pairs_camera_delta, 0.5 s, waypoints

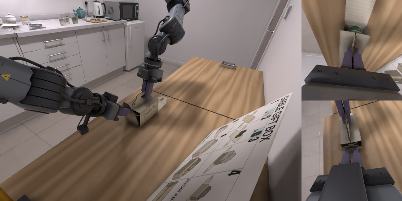R -100 39 566, 43 18 89, 81 37 -46, 12. L -21 -23 660, -20 91 36, 81 36 -46, 8. Base. Camera 451, 6 -83 -56

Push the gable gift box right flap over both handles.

R: position x=+7 y=-7 z=+8 rotation rx=+2.7 ry=+1.3 rz=-1.7 | L: position x=+0 y=+2 z=+1 rotation rx=+0.1 ry=+0.0 rz=+0.1 grip=-3 | base forward=+0 left=+0 turn_left=+0.0
